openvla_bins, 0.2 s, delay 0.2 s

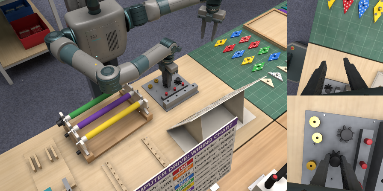R 130 -71 1389, 6 65 76, 56 61 -56, 28. L 351 -321 1355, 5 64 76, 86 36 -36, 45. Base. Camera 1902, -6 -65 -76

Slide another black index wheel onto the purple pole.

126 119 116 128 128 128 1 128 128 128 128 128 128 90 128 128 128
